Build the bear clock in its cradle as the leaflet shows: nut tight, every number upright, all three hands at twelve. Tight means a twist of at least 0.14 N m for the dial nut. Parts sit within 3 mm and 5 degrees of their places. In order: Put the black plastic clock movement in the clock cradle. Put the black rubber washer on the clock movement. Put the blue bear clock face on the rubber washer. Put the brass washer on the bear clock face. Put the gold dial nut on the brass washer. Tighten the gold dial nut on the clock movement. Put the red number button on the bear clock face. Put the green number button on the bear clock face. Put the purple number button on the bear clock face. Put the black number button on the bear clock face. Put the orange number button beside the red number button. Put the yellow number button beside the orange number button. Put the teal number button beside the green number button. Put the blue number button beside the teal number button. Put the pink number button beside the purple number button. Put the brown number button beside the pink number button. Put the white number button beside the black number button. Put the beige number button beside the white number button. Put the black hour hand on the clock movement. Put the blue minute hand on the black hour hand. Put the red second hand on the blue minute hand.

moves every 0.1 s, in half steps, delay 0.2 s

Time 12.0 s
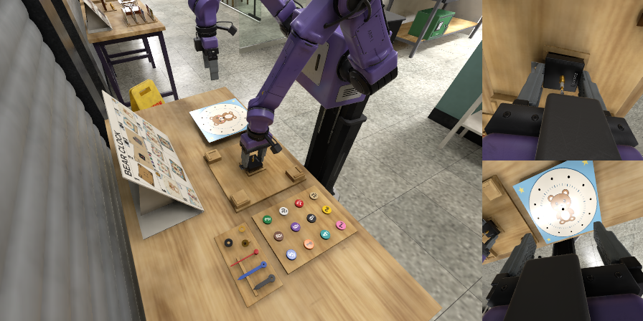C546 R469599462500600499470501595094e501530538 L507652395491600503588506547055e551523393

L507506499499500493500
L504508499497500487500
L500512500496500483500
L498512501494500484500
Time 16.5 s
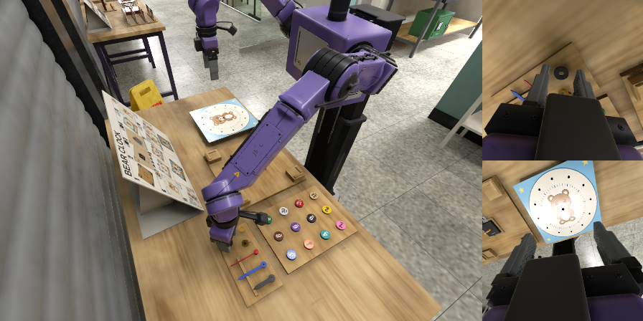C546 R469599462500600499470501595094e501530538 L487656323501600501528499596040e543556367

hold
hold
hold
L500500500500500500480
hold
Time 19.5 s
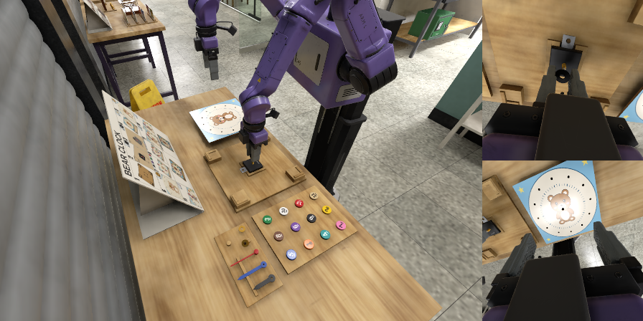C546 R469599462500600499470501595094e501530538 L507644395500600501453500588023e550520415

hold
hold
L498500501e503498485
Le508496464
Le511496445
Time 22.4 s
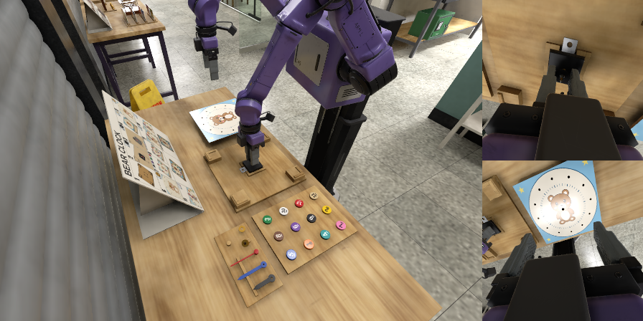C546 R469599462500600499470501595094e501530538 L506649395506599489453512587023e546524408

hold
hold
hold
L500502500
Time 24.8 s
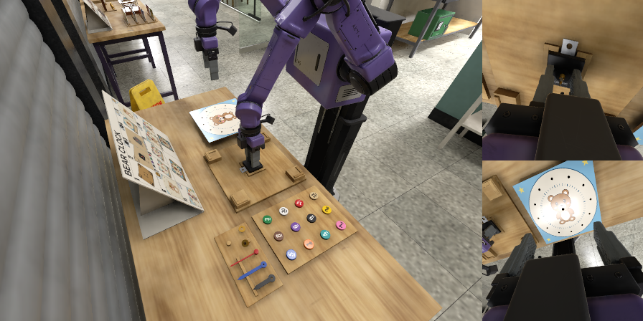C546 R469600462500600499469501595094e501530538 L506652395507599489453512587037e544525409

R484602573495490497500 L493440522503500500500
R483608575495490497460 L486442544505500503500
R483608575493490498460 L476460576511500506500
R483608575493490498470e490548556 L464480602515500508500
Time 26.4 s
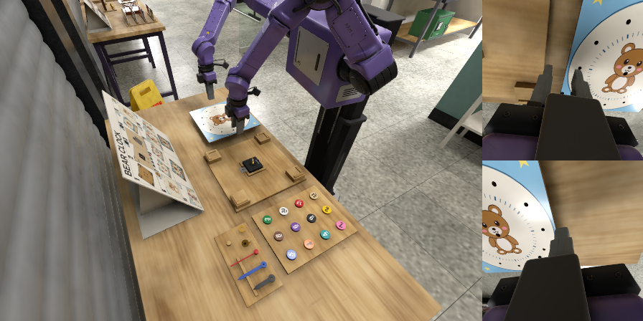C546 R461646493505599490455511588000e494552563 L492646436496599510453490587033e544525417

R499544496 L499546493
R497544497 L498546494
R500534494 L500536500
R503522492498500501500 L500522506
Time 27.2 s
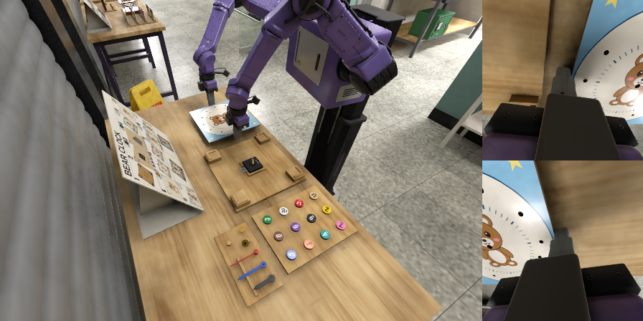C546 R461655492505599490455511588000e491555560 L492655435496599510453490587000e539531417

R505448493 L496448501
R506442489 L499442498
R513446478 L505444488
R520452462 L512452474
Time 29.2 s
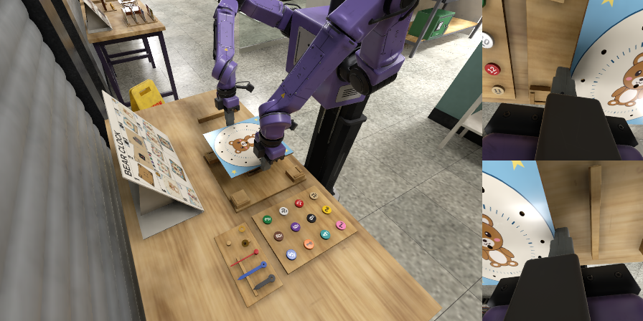C546 R487641432504600491455510589000e490550512 L517641377496599509453490587000e568519381

R513522470 L507522481
hold
hold
hold
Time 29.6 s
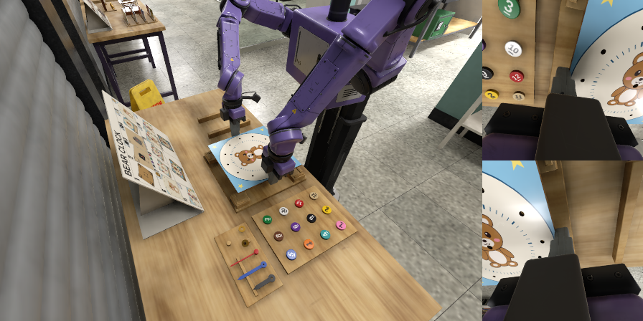C546 R491645422504600491455510589000e491554503 L521645367496599509453490587000e570522376

R505496496
hold
hold
R503498497 L497500508
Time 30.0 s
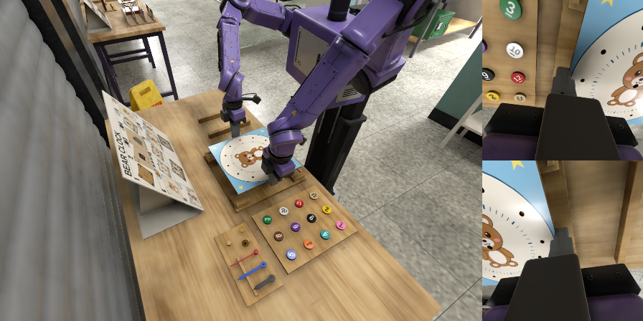C546 R491645422504599491455510589000e491555502 L521645367496600509453490588000e570522376

R503502497 L496502511
R503506497 L498508513
R505512496 L498514510
R505518496 L497520508
R506520495 L497520508
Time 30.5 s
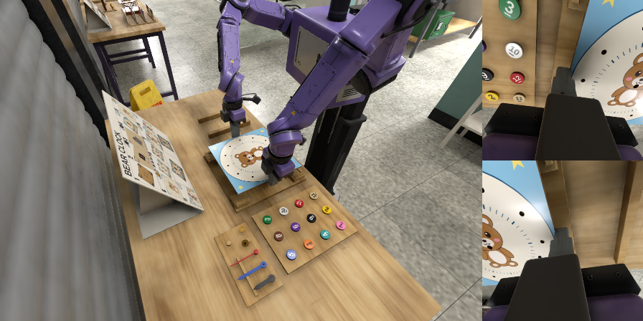C546 R491646423504599491455510589000e491555503 L521646367496600509453491588000e569522376

R505516493 L497516508
hold
R505500493
hold
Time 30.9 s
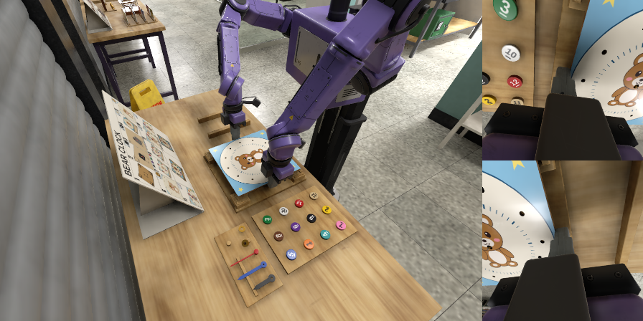C546 R491649423504600491455510589000e491557502 L521649367496600509452491587000e567524375

L498498507
hold
R505500493 L498502507
R505504493499498498500 L498506507
R503506495 L498508507
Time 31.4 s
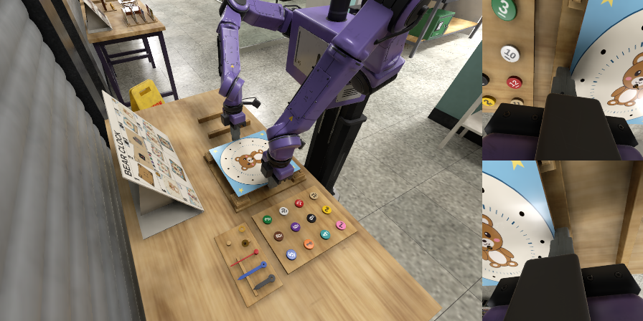C546 R491650423504599491455510589000e491557502 L521650367496600509453491588000e566524375

R505504493
L497502508503498503500
hold
hold
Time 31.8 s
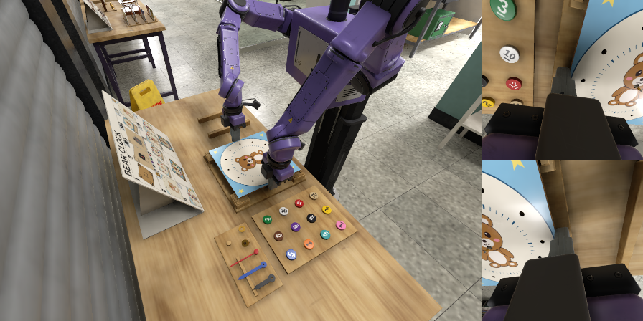C546 R491651423504600491454510588000e491558501 L521651367497600509452491587000e566525374

hold
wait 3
R506502495 L495502507
R506506495 L495508507
R506510495496500498500 L495512507
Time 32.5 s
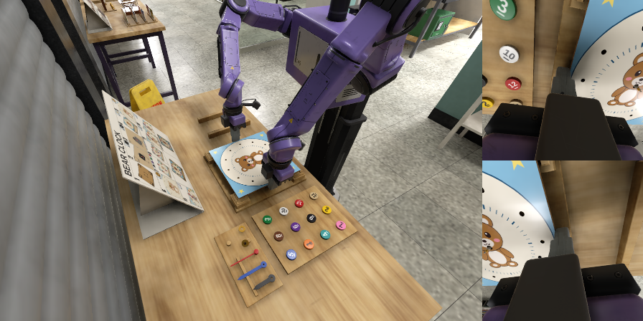C546 R491651423504600491454510588000e491558501 L522651367496600509452490587000e566525374

R506512495 L498514507
L498510507
hold
L498502507503502500500
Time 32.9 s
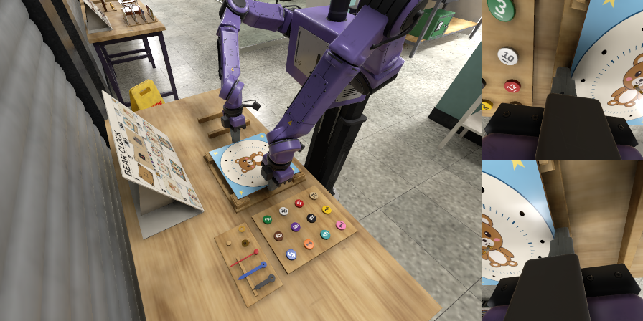C546 R491653423504599491455510589000e491559501 L521653367496600509452490587000e564526374

R505500496
hold
hold
R500498503 L500498497
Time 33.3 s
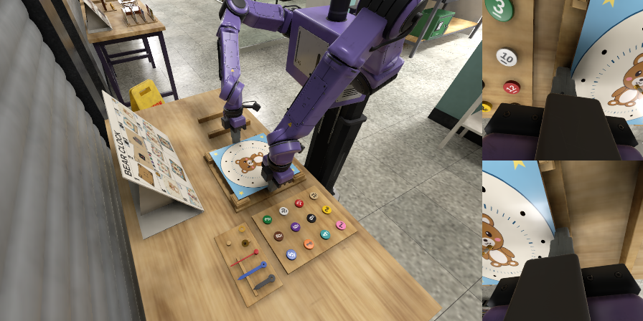C546 R491653423504599490455510588000e490559501 L522654367496600509452490587000e564526373

R496494511 L505496490
R493480517500500500500 L508482485500500500500
R492464518504500502500 L510466484496500498500
R495454515507500505500 L506452489493500498500e527472522
R498454513508500503500e514464501 L503450492492500497500
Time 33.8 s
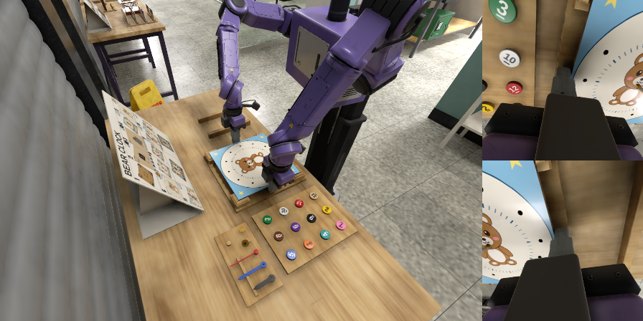C546 R491653424505599490454511588000e490558503 L522653366496599510453490587000e566526372

R498466507 L502464496
hold
hold
hold
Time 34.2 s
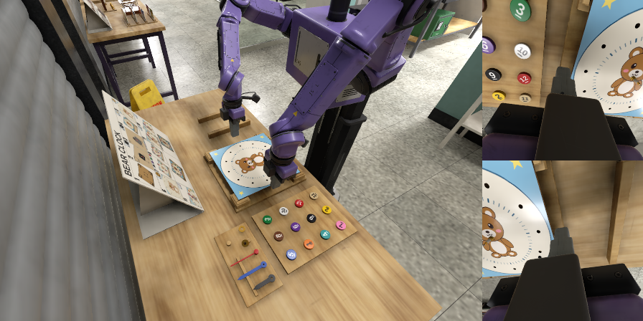C546 R490646426502600493454507589000e492553504 L523646364497600506453493588000e570522376

hold
hold
R491490523501500502540 L486500483499480498533
R479482550 L469500461500458497500
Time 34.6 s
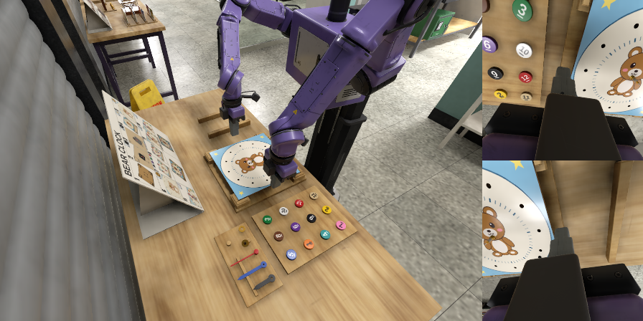C546 R490645426503600494454507589000e492552504 L523645364498600506453494588000e570521377

R464470581501500502500 L444500435499432496500
R456466602503500500500 L425500420498414494500
R452460613504500502500 L416502409496404495500
R455456616e506458598 L415502405495400497500
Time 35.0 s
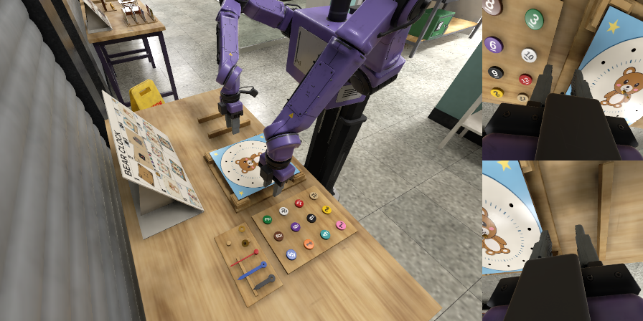C546 R487642433502600494454506589040e491550510 L519645358498600505436495577033e566523377

R453456617506500500500 L422508407496402498500
R455456613506500500500 L428516414496412498500
R462464599506500500500 L444530435497440500500
R470472579 L462536456
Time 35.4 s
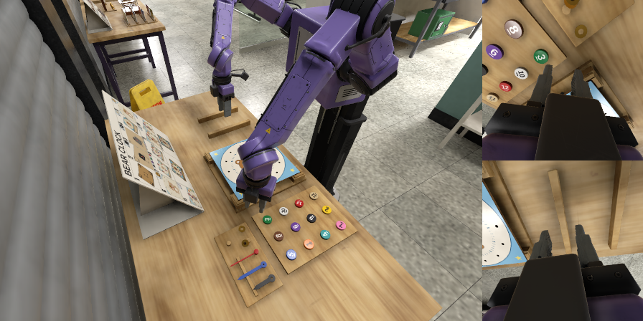C546 R479635452501600496454504589040e491543528 L504645343499600502404499529033e552531377

R482484550 L480528477
L492516488498498501500
hold
hold
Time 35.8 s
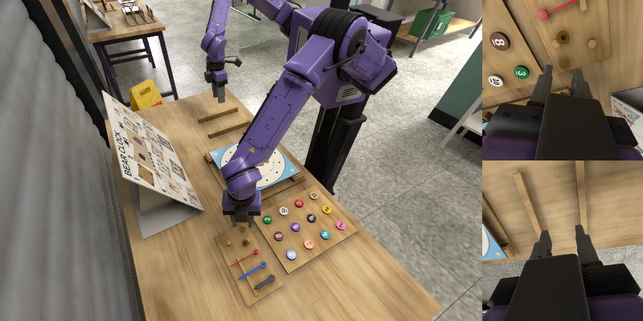C546 R473630466500600498454502589040e493540541 L496650333500600501400500503033e545541375

hold
hold
L498510501
L498522501
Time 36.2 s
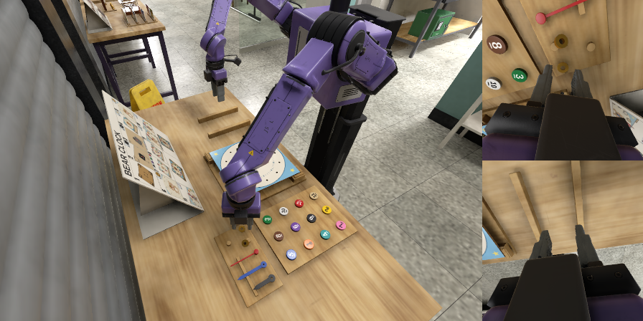C546 R473630467500600498454502589040e493540541 L496651333499600501400499503033e544542375

L500532500
L500532500
L500522500
L500510500
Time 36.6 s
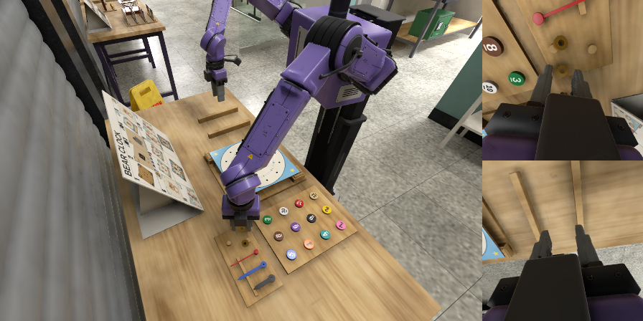C546 R473630467500600498454502589040e493540541 L496655333499600501400499503033e543544374

hold
hold
L500500500500500500483
hold
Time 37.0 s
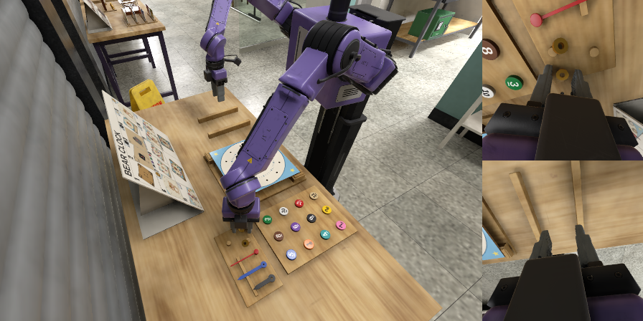C546 R473630467500600498454502589040e493540541 L496657333499600501400499503033e543546374

hold
L500500500500500500497
L500496500
L500476500
L501454502
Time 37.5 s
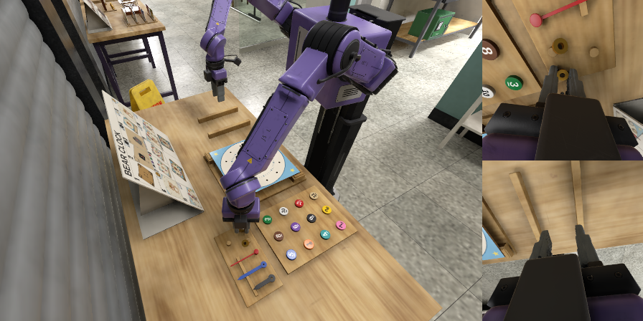C546 R473630467500600498454502589040e493540541 L496657333499600501400499503018e543546374

L502432511
L505424527
L509436559
L512456590
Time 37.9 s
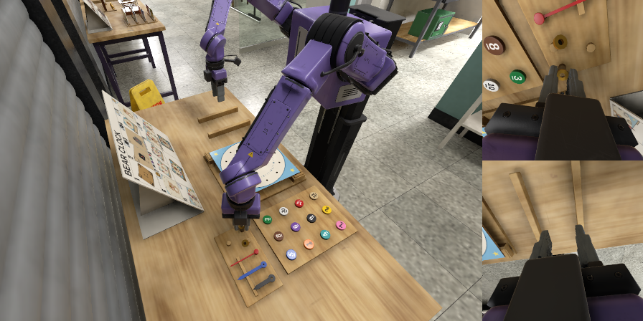C546 R473630467500600498454502589040e493540541 L496651333499600501400499503018e544541375

L516478613
L520490623
L522498629e512456566
L523500633
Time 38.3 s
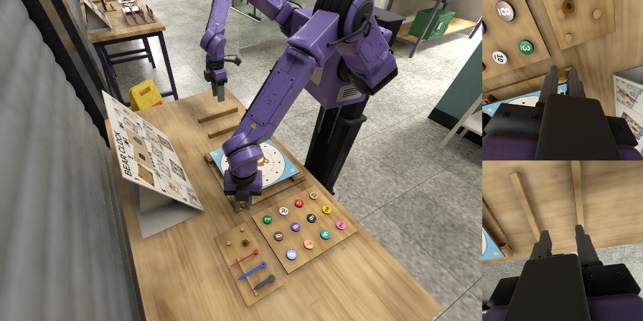C546 R473630467500600498454502589040e493540541 L497642346499600500400499503018e547531384

L525500632
L523502631
L523502631
L522504626
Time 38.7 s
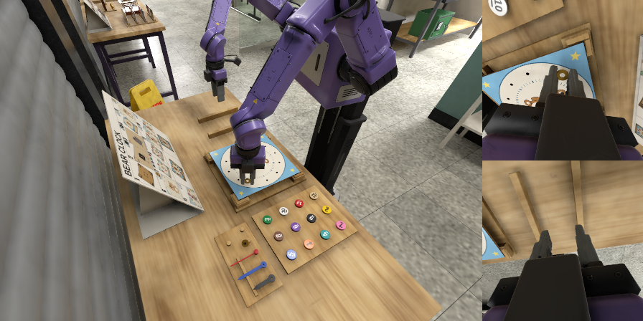C546 R473630467501600498454502589040e493540541 L501642368499600500400499503018e549524397

L518512606
L513520579
L507518544
hold
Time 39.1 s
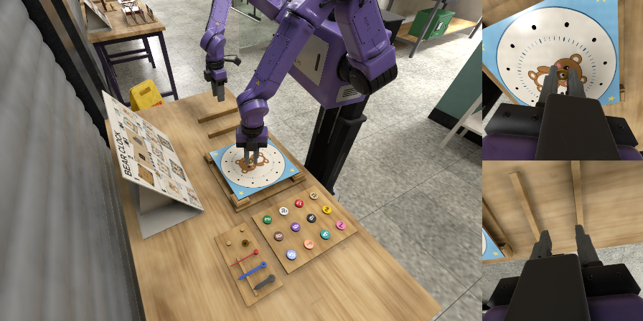C546 R473630467501600498454502589040e493540541 L504642389499600500400499503018e551520409

hold
hold
hold
L501506502
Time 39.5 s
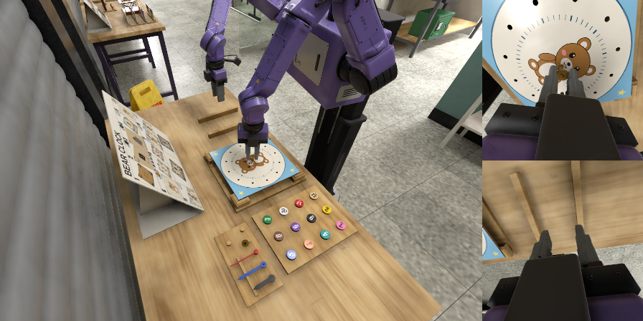C546 R473630467500600498454502589040e493540541 L505645395499600501400499503018e550520412

L503514500
L503522500
L503526500
L503524500
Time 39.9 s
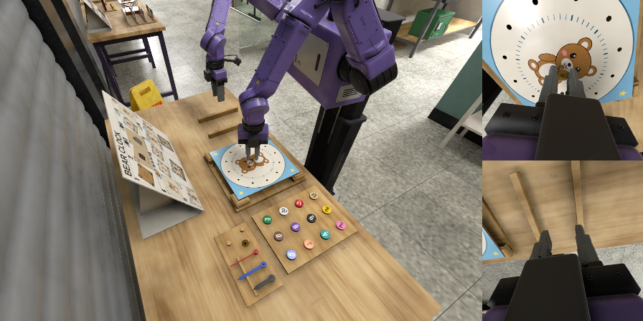C546 R473630467500600498454502589040e493540541 L506646395499600501400499503018e549521411

L500518500
L501512502
L500508500
hold
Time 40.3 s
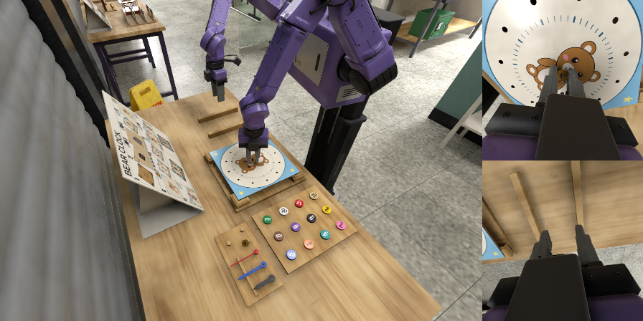C546 R473630467500600498454502589040e493540541 L506650395500600501400499503018e547523410

hold
hold
L500500500500500500515
hold
hold
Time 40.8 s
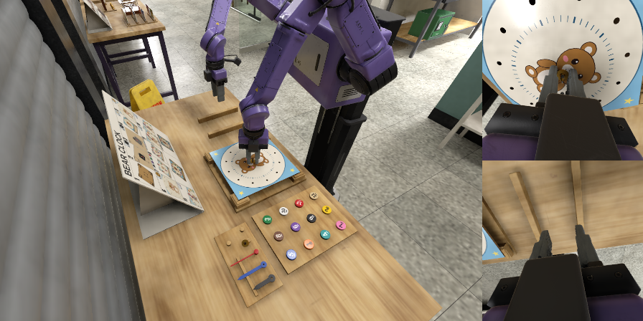C546 R473630467500600498454502589040e493540541 L506651395499600501400499503018e546523410

hold
L501496502
L500474500
L499450496
L497442469502506499500
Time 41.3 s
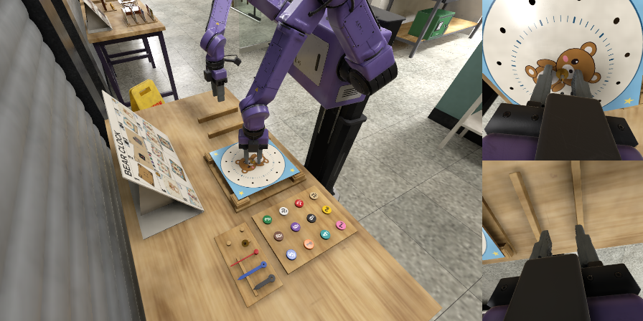C546 R473630467500600498454502589040e493540541 L506651395499600501400499503033e546523410

L493448437505512496500
L488468404510520494500
L484486381516526491500
L484496366518530490500
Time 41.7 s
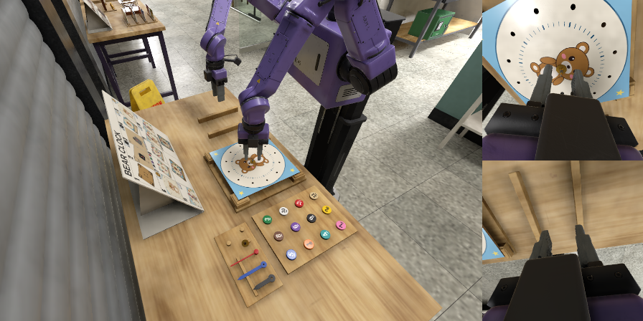C546 R473629468500600498454502589040e493540541 L505642391500600501400500506033e551520409

L486498361518530490500
L487498363518530493500
L487500366518530493500
L487500366517532496500
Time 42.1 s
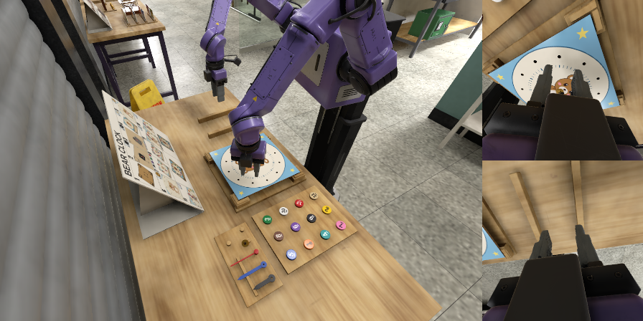C546 R473630467500600498454502589040e493540541 L503640370506599511403504522033e551525390

L485502367517532496500
L484504366519530497500
L484508368520528496500
L486522380516524497500
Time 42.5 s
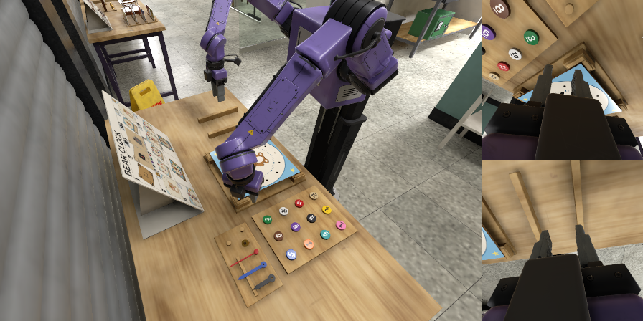C546 R473630467500600498454502589040e493540541 L500640347513597521409503540033e550537373

L487540400511520498500
L490556434
L493560464
L494544487
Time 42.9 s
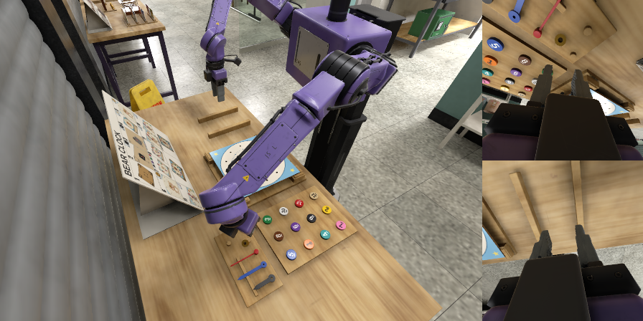C546 R473630467500600498454502589040e493540541 L498643326519594528416501554033e546560362

hold
hold
L497500503501500502500
L498500501
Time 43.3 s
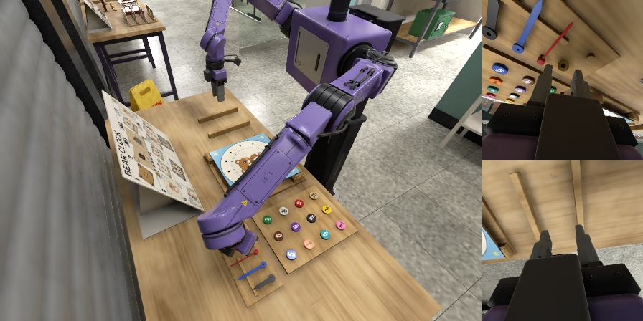C546 R473630467500600498454502589040e493540541 L498651321520594529417500556033e544573361

hold
hold
hold
L503510503498500501500
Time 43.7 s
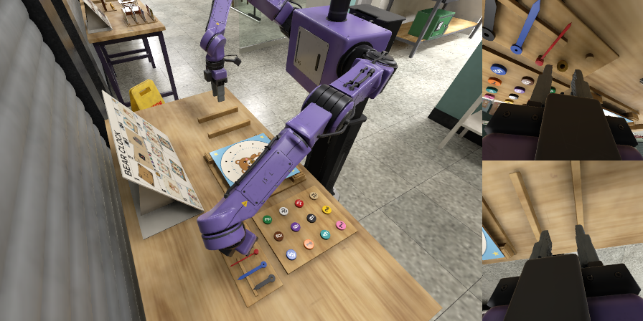C546 R473630467500600498454502589040e493540541 L497651321519594529417499556033e544573361

L505522506
L507530508496500501500
L507532508496500501500
L504522505
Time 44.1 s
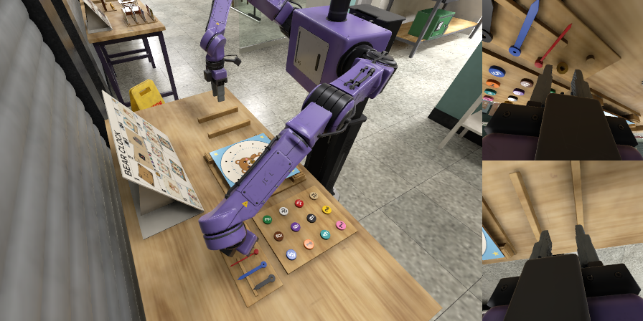C546 R473630467500600498454502589040e493540541 L498653322519594529417499556033e544573361

L503512503
hold
hold
hold
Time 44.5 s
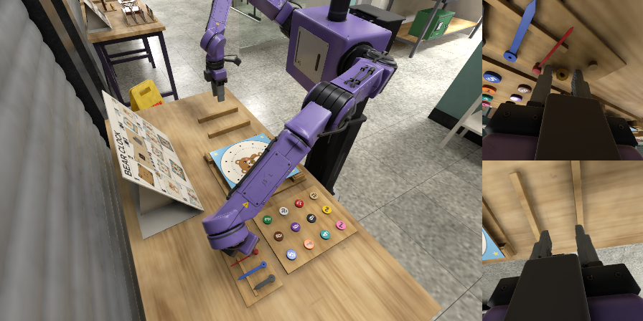C546 R473630467500600498454502589040e493540541 L499657322518594527417500556033e544572361

L500500500500502500482
hold
hold
L500498500500500500495
hold
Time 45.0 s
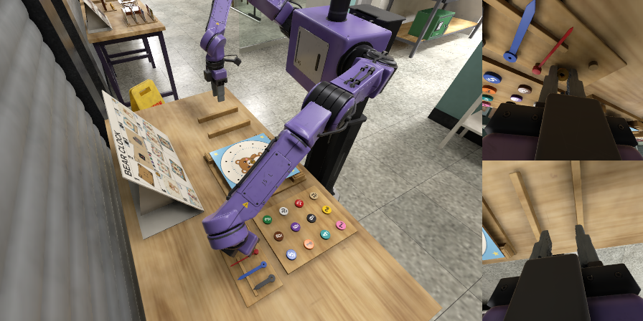C546 R473630467500600498454502589040e493540541 L499657322518594527417500556018e544572361

Le509500492
L501500502e518502484
Le526506478
hold
L500500500e520510483
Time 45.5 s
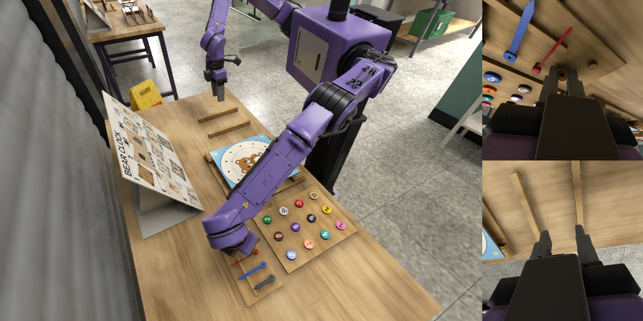C546 R473629467500600498454502589040e493540541 L498657322519594527418500557018e545572360

L498488501e521502484
L498464501
L498436507500498500500
L500420518499494498500
